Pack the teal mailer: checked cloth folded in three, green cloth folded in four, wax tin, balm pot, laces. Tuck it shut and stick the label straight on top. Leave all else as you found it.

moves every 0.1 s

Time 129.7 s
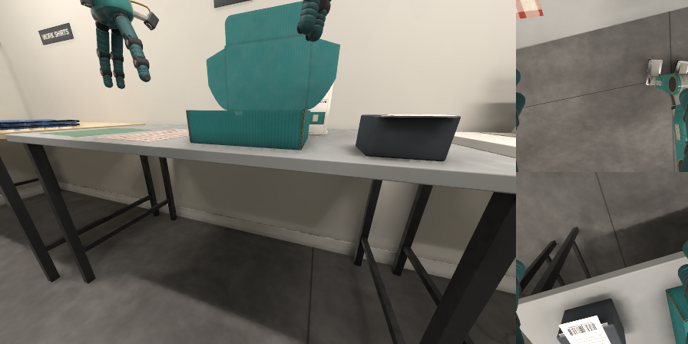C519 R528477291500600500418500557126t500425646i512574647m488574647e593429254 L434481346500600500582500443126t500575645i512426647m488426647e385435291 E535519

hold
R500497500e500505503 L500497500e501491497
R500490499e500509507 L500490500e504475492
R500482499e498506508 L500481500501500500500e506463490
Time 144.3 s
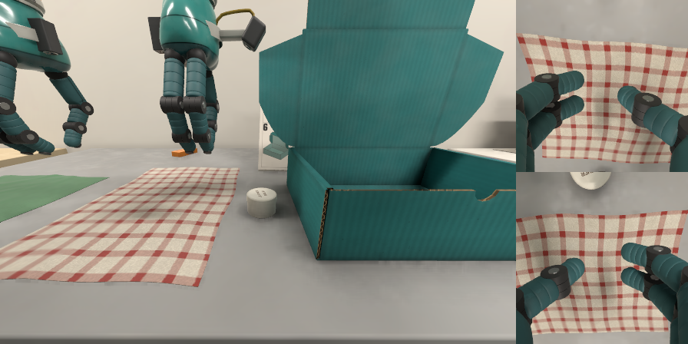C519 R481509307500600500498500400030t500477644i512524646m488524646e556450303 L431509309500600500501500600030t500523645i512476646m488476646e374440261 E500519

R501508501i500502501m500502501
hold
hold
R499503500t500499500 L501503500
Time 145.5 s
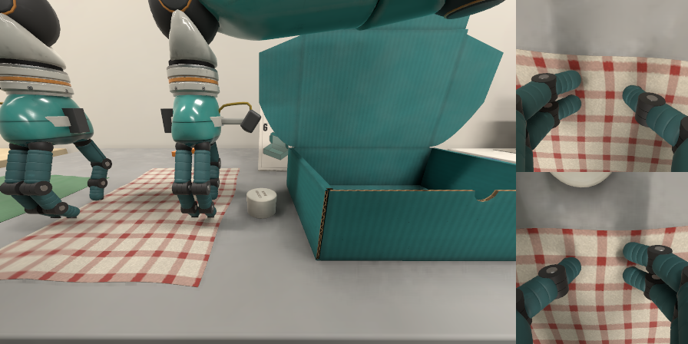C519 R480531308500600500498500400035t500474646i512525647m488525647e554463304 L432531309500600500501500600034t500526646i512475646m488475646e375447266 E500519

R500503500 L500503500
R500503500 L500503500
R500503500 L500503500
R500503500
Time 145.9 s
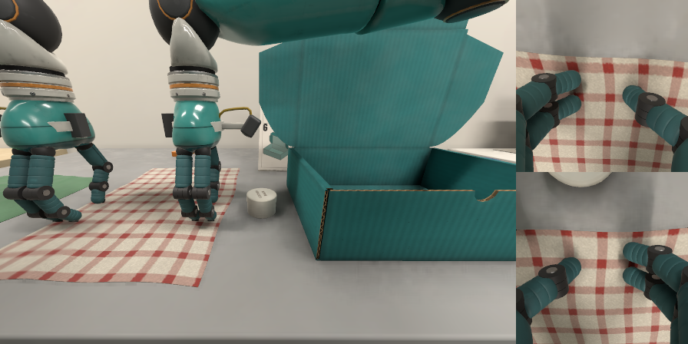C519 R480532308500600500498500400035t500474646i512525647m488525647e554464304 L432532309500600500501500600034t500526646i512475646m488475646e375448266 E500519

L500501500
hold
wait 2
R500501500 L500501500
R500502500 L500502500
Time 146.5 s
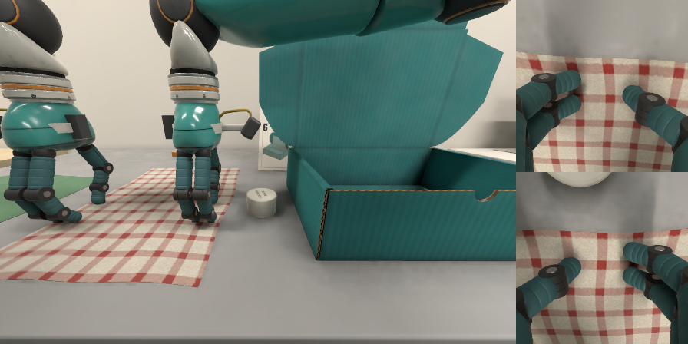C519 R480533308500600500498500400035t500474646i512525647m488525647e554464304 L432532309500600500501500600034t500526646i512475646m488475646e375448266 E500519

R500503500 L500503500
R500504500 L500503500
Lt500501500
R500504500 L499503500
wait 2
Rt500505500i500496501m500496501 Lt500496500i500504500m500504500
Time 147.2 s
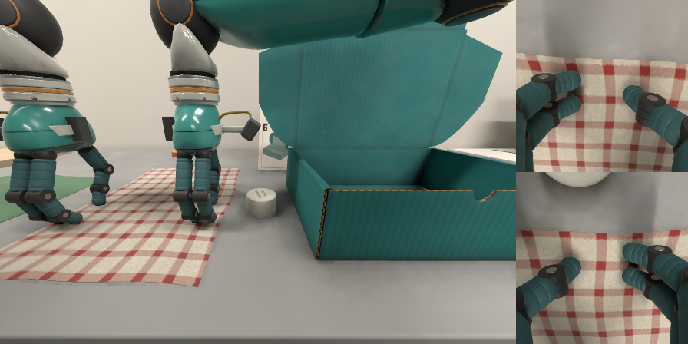C519 R479533308500600500498500400034t500473646i512525646m488525646e554464304 L432533309500600500501500600034t500526645i512475646m488475646e375448266 E500519

hold
R500503501t500505500i500496500m500496500 Lt500496500
Rt500505500i500495500m500495500 Lt500496500i500504500m500504500
Rt500505500i500495500m500495500 L500503500t500496500i500504500m500504500
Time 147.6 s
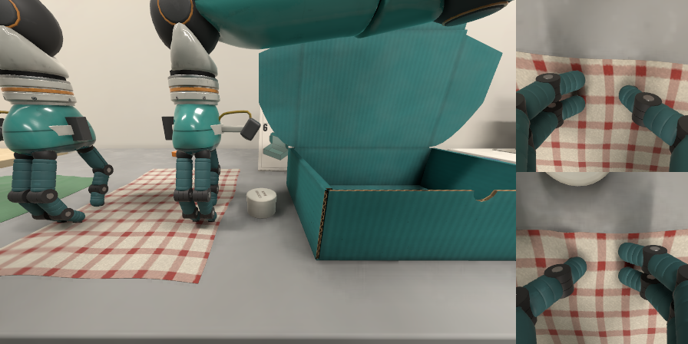C519 R479533308500600499498499400025t500479646i512521646m488521646e554464304 L432533309500600501501499600027t500522645i512479646m488479646e375448266 E500519

Rt500505500m500495500
Rt500505500i500496500m500495500 Lt500496501i500504501m500504501
R501503500t500505500i500496500m500495500 Lt500496501m500504501
Rt500505500i500496500m500496500 Lt500496500i500504500
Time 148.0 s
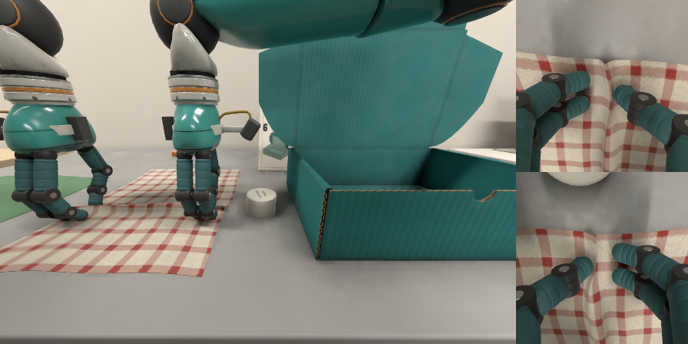C519 R479533308500600500498500400014t500484646i512516646m488515646e554464304 L432533309500600501501499600018t500518646i512483647m488483647e375448266 E500519

Rt500505499i500496500m500496500 Lt500495500i500505500m500505500
Rt500506499i500496500m500496500 Lt500495500i500505500m500505500
Rt500505500i500496501m500496501 Lt500495500i500505500m500505500
R500503500t500504500m500496500 Lt500495500i500505500m500505500
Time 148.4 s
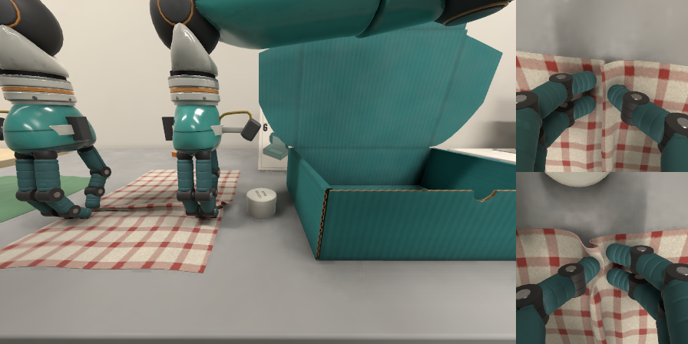C519 R479533308500600500498500400004t500490645i512511646m488510646e554464304 L432533309500600501501499600008t500513645i512488646m488488647e375448266 E500519

R500504501t500504500i500496500m500496500 Lt500495500i500505500m500505500
Rt500505500i500495500m500495500 Lt500495500i500505500m500505500
R501503501 Lt500496500i500505500m500505500
Rt500505500i500496500m500496500 Lt500495500i500505500m500505500
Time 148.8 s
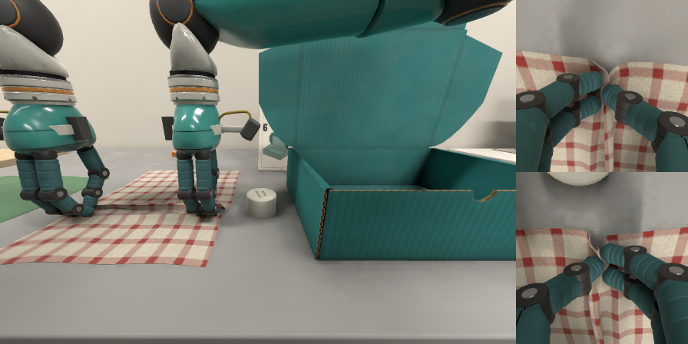C519 R479533308500600500498500400000t500493646i512507647m488507647e554464304 L432533309500600501501499600000t500508645i512493647m488493647e375448266 E500519

R501504500t500506500i500495500m500494500 Lt500495500i500505500m500505500
Rt500501499m500499499 L499503499t500500499i500506500m500506500
Ri500494499m500499499 Lt500498499i500502499m500502499
R501504500t500512494i500492496m500491496 Lt500488495i500509496m500509496
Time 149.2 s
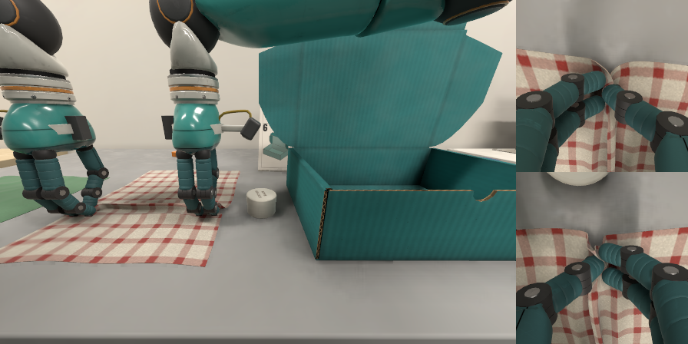C519 R479533308499600500498500400000t500493647i512505647m488507647e554464304 L432533309500600501501499600000t500509646i512495648m488496648e375448266 E500519

Rt500522489i500486493m500484493 L499503501t500478489i500515492m500515492
Rt500529484i500481490m500479490 Lt500473484i500520489m500519489
Ri500481490 Lt500474485
Lt500475485
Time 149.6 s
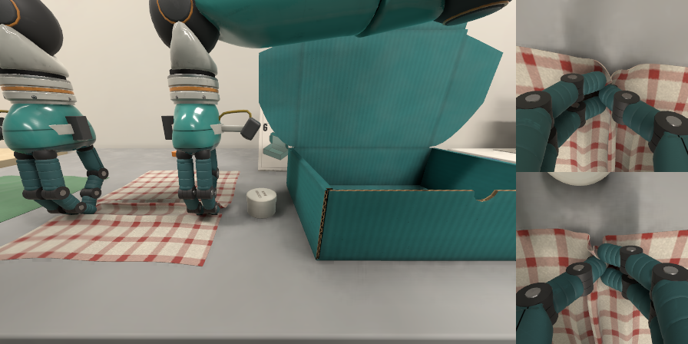C519 R479533308500600500498500400000t500495646i512505647m488506647e554464304 L432533309500600501501499600000t500506646i512495647m488497647e375448266 E500519

hold
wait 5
R500492500 L500491499
R499480500 L501479499
R499470500t500526484 L501471500
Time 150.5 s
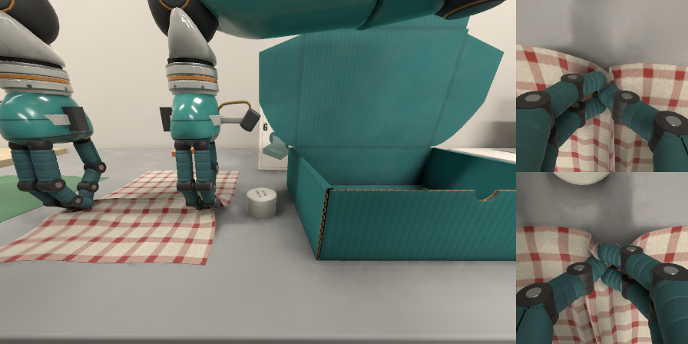C519 R479529308500600500498500400000t500495646i512505647m488506647e554462304 L432528308500600500501500600000t500506645i512495647m488497646e375447265 E500519

R499466499 L501467500
R499459500 L501460500
R500452500 L501452500
R501449500e500471496 L501449500
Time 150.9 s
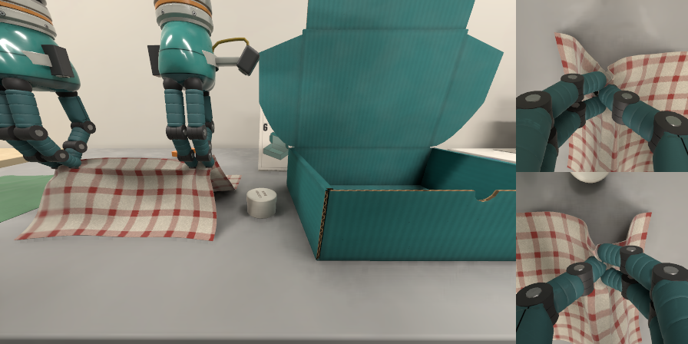C519 R479511308500600500498500400000t500495646i512505647m488506647e554453303 L432511308500600501501499600000t500506645i512495647m488497646e374442262 E500519

R502448499e500469494 L502449499e503484495
R506448497e503471494 L506449498
R510449496e506473493 L510449496e504488501
R515453494e509476493 L515453494499500500500e510486506
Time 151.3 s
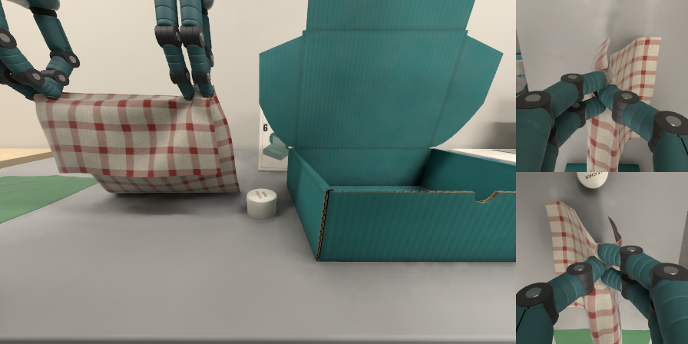C519 R482488307500600500498500400000t500495646i512505647m488506647e556440300 L435488307500600501501499600000t500506645i512495647m488497646e376436261 E500519

R518453493e512476492 L518453493
R520453492e514469488 L521453492
R522454491499499499500e516467485 L522455490499499500500
R523454491e517466482 L523455490
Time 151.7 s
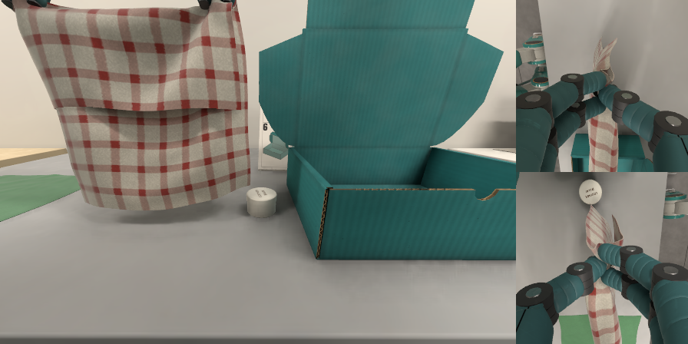C519 R489470304500600500499500400000t500495646i512505647m488506647e562427295 L442470304500600500501500600000t500506645i512495647m488497646e382427264 E500519

R525457491e519469481 L525457491
R532464492e525479484 L532463492
R540472493e533488486 L540472493
R547484495500499500500e541490482 L546484495
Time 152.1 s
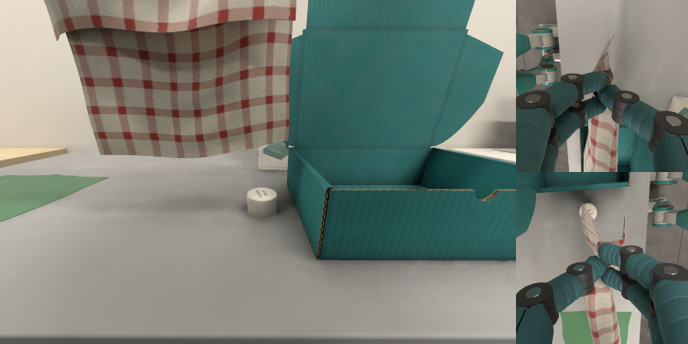C519 R502453300501600500499500400000t500495646i512505647m488506647e574417288 L455452300500600500500500600000t500506645i512495647m488497646e394418270 E500519

R550493496e546495481 L550494497
R551499497e545504484 L551499497
R552500498e544509484 L552500498
R552502497e542512482 L551502499500499500500
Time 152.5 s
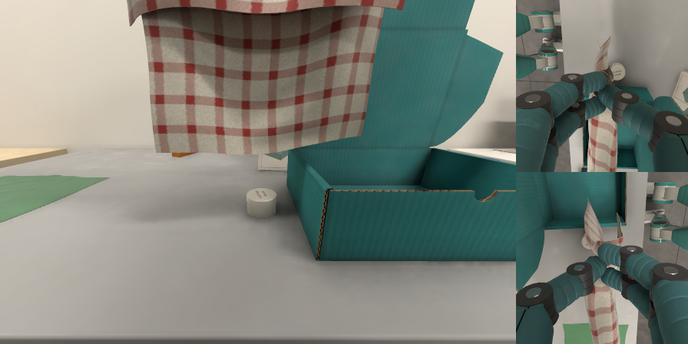C519 R527450298500600500500500400000t500495646i512505647m488506647e594418280 L480450298500600499501501600000t500506645i512495647m488497646e411412277 E500519

R552501497e540512479 L552501498
R552501497e537512477 L552500497
R552501497e535513475 L552500497
R551501497499500499500e532513474 L551501498
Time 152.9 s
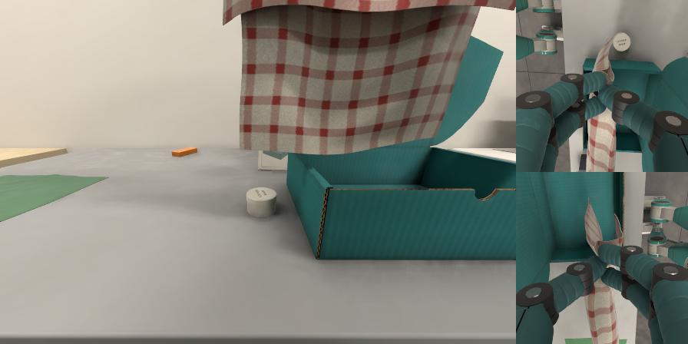C519 R549450297500600500500500400000t500495646i512505647m488506647e611424270 L503449297500600499500501600000t500506645i512495647m488497646e431408282 E500519

R552501497e530512471 L551502498
R551505497e529511467 L551505498
R547511496e526511466 L548510497
R533519497e519510473 L533519497
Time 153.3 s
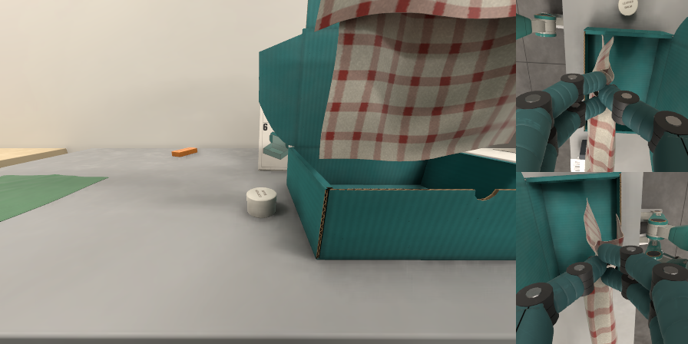C519 R571452296501600500500500400000t500495646i512505647m488506647e624429256 L525452296500600498500502600000t500506645i512495647m488497646e453409282 E500519

R518526498 L517527499
R506530499 L506531500501500499500
R501532499 L501532499
R500532499 L500532499
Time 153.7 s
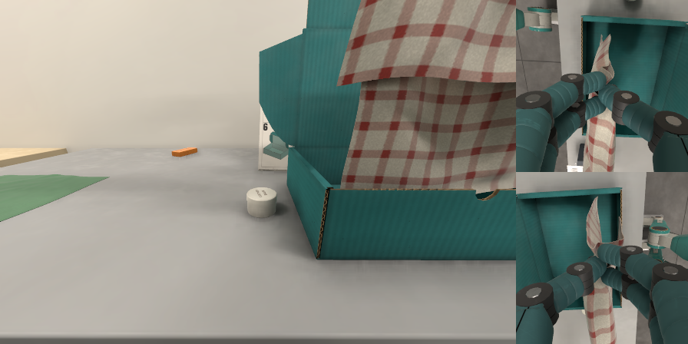C519 R576465295501600499500499400000t500495646i512505647m488506647e629434250 L530465295500600500500500600000t500506645i512495647m488497646e455413285 E500519

R501530499 L500530499
R500518499 L500518499
hold
R500500500
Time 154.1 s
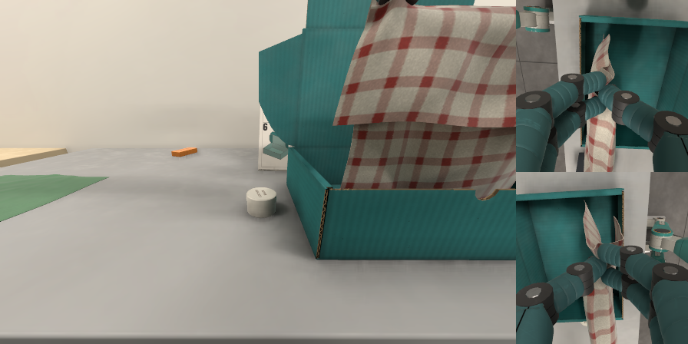C519 R576473295501600499500499400000t500495646i512505647m488506647e630436248 L530473295500600499500501600000t500506645i512495647m488497646e455416287 E500519

hold
L500500500
hold
hold
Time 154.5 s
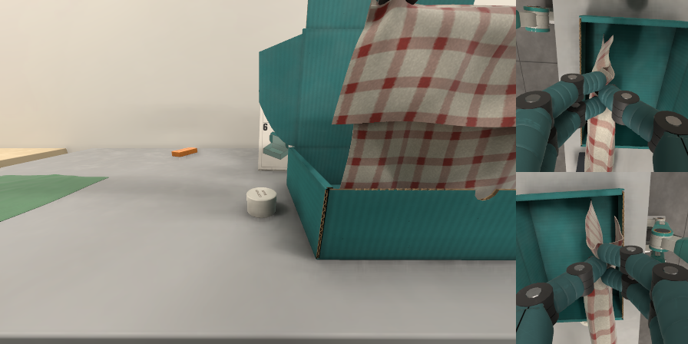C519 R576473295501600500500500400000t500495646i512505647m488506647e630436248 L530473295500600499500501600000t500506645i512495647m488497646e455416287 E500519

hold
hold
hold
hold
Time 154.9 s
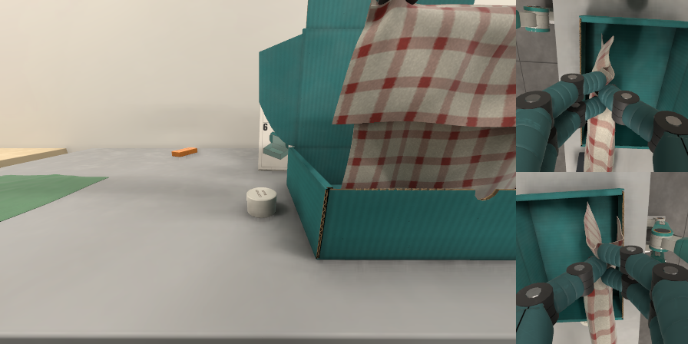C519 R577473295501600500500500400000t500495646i512505647m488506647e630436248 L530473295500600499500501600000t500506645i512495647m488497646e455416287 E500519

hold
hold
hold
hold
R500509515503500501500 L500509515503501501500
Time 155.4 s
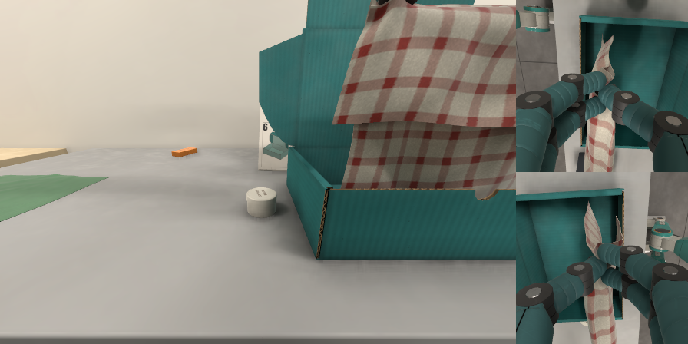C519 R576474296501600500500500400000t500495646i512505647m488506647e630436248 L530473295500600500500500600000t500506645i512495647m488497646e455416287 E500519

R500519529507500501500 L500519529506501501500
R500526532508500500500 L500526533508500500500
R500528530510500500500 L500528530510500500500
R500530527511500500500 L500530526511500500500
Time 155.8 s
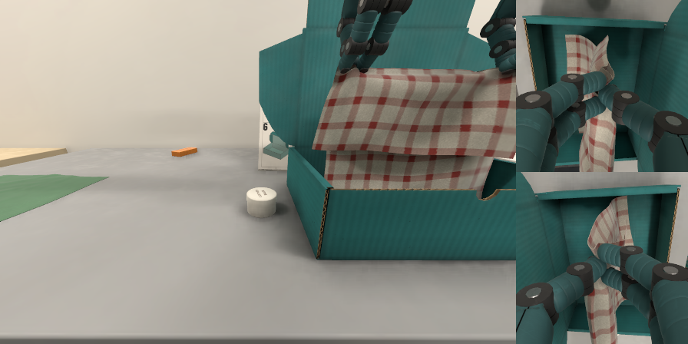C519 R576485309500599513500513401000t500495646i512505647m488506647e630438250 L530485309499599513501487599000t500506645i512495647m488497646e456420290 E500519

R501531525511500500500 L500532524511500500500
R501532525511500500500 L500532525511500500500
R500532525511500500500 L500532525510500500500e504509504
R500532524511500500500 L499532525510500499500e505509504
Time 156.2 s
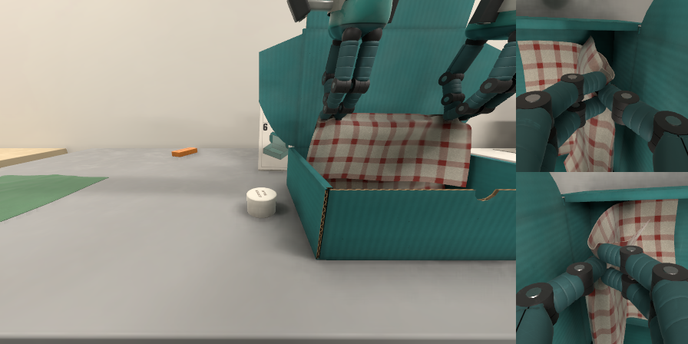C519 R576499321500596528500528404000t500495646i512505647m488506647e630441252 L530499321499596528500472596000t500506645i512495647m488497646e457425292 E500519

R500530523511500500500 L499529523510500499500
R500519514507500500500 L500518514507500500500
R500508503502500500500 L500508503502500500500
R500509491496500500500 L500509491495500500500
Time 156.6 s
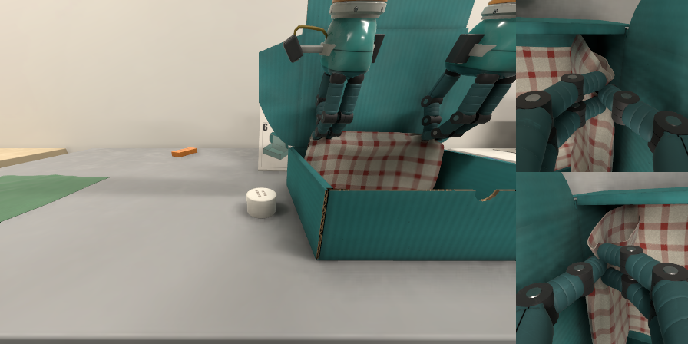C519 R576507325500594535500535406000t500495646i512505647m488506647e630444254 L530507325500594534500466594000t500506645i512495647m488497646e459428293 E500519

R500517482491500500500 L500517482490500500500
R500522479488500500500e499499502 L500522479488500500500
R501523478487500500500 L500523477487500500500
R500521478487500501500 L500522477487500500500
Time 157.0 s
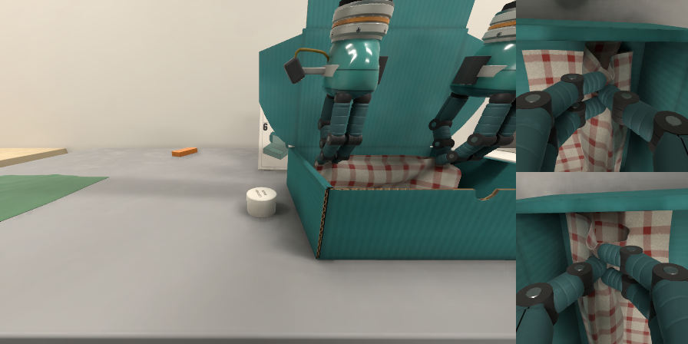C519 R576516316500598517500517402000t500495646i512505647m488506647e630444255 L530516315500599517500483599000t500506645i512495647m488497646e459434296 E500519

R500522478487501500500 L500521478488500500500
R500522478488500500500 L500522479488500500500
R500522478488500500500 L500523479487500500500
R500522478487500500500 L500523478487500500500
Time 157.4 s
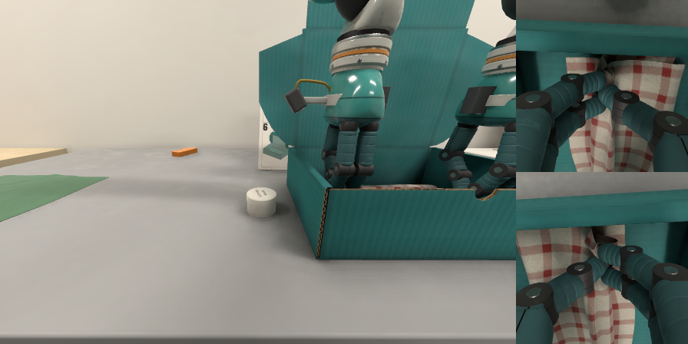C519 R576524307500600501500501400000t500495646i512505647m488506647e630446257 L530524307500600501500499600000t500506645i512495647m488497646e459442299 E500519

R500521480488500500500 L500521479488500500500t500476486i500519490m500518490
R500513488493500500500t500517489i500488493m500487493 L500512488493500500500t500484491i500512494m500510494
Rt500500497i500502498m500501498 L500504496t500500497i500498498m500496498
Rt500487499i500512499m500511499 Lt500512500i500488500m500486500
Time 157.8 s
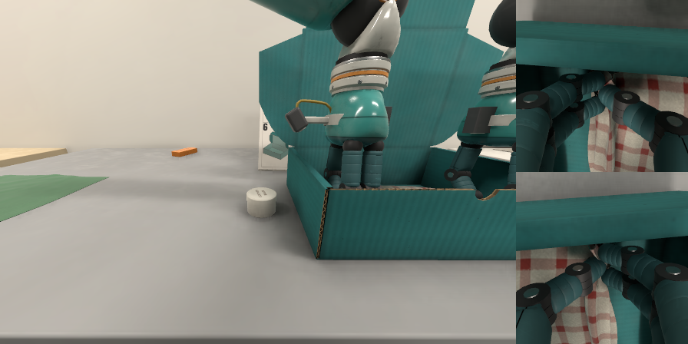C519 R576530301500599490500490401000t500494645i512506646m488507646e629448259 L530530301500599490500510599000t500506644i512494646m488495645e459448300 E500519

R500500500t500485500i500514501m500512500 Lt500514500i500487500m500485500
Rt500485501i500513501m500512501 Lt500514502i500487501m500487502
Rt500494501i500506501m500506501 Lt500506501i500494501m500494501
R500500500t500499500m500502500 Lt500501500i500498500
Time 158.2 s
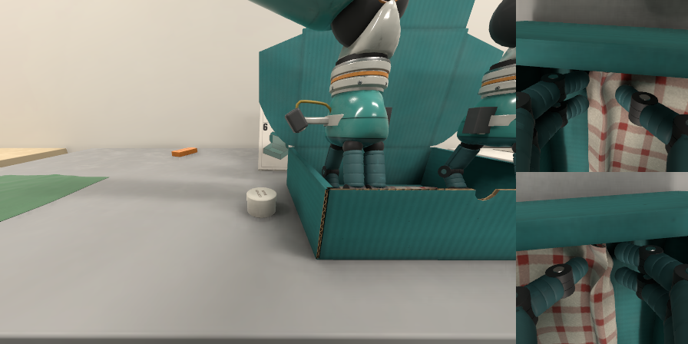C519 R576530301500599490500490401022t500480646i512519647m488519647e629448259 L530530301500599490500510599021t500520646i512481647m488481647e459448300 E500519

hold
Li500501500
Ri500499500
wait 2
R501482501501500500500 L499481503502500500500
R502463501503500500500 L498463506504500500500
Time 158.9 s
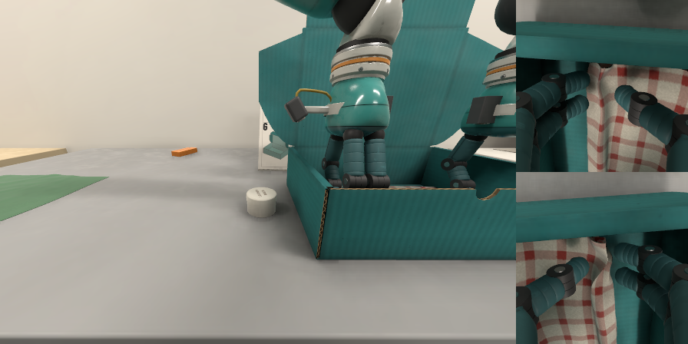C519 R577525301500600491500491400021t500480645i512518647m488518647e630447258 L530524302500600492500508600021t500519645i512482647m488481647e458446300 E500519

R502456500504500500500 L497456506504500500500
R501458500504500500500t500496500i500505500m500504500 L496458505504500500500t500504500i500495500m500496500
R496459501504502500500t500493500i500508500m500507500 L492459508504502500500t500507500i500492500m500493500
R488462499503505500500i500507500 L486462510504504500500i500493500
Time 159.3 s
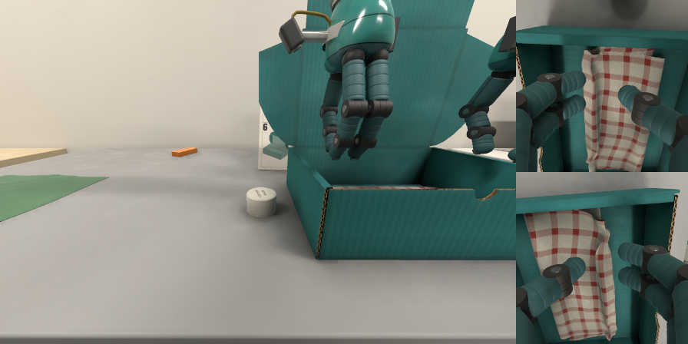C519 R577508301500600497499497400027t500478645i512521647m488521647e631443252 L527508305500600497501503600027t500522645i512479647m488479647e454435297 E500519

R472471495502509500500e492489512 L473471512502509500500e473484496
R457481492501513500500e485488525 L462481514501514500500e463490498
R450489492501516500500e480489533 L456490516500516500500e458497498
R449493491500517500500e475490536 L455494515500516500500
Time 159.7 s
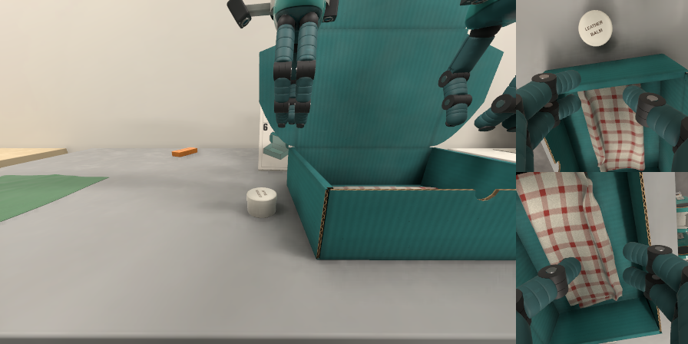C519 R558499298500600500477500403035t500474645i512525647m488525647e625438261 L510499312500600500523500597034t500526645i512475647m488475647e439430296 E500519

R449494490500517500500e471490537 L455494514500516500500
R449494490500517501500e467488535 L456493514500517500500
R449495490500517501500e462488534 L456495515499517501500
R448495491500517501500e459487532 L458495516499517501500
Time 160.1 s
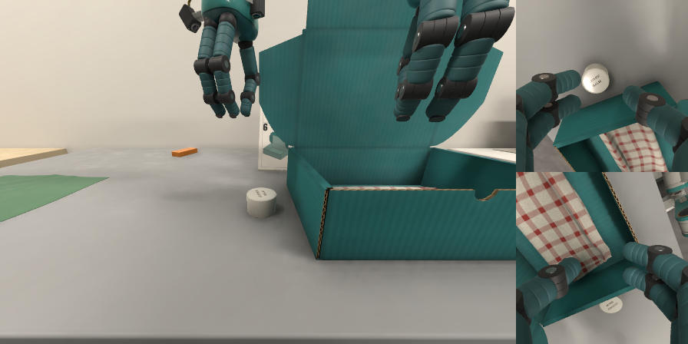C519 R535496293500600500453500411035t500474645i512525647m488525647e611433277 L491496318500600500546500589035t500526645i512475647m488475647e421431294 E500519

R450497491500518501500e457487528 L463498515500517500500
R452498491500518501500e456488524 L468498515500518500500
R454500492500518501500e456489520 L473499515500518501500
R456501492500518501500e456491517 L478502515500518501500
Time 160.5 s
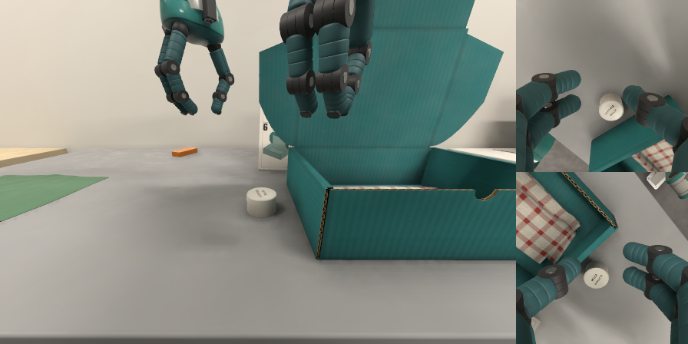C519 R517496290500600500434500425035t500474645i512525647m488525647e591427288 L478495324500600500566500575035t500526645i512475647m488475647e411434291 E500519

R457502493500518501500e457491513 L481502516500518500500
R457502493500518501500 L481503516500518500500
R458503493500518501500 L482503515500518500500
R459502493500518501500 L484502515500518500500
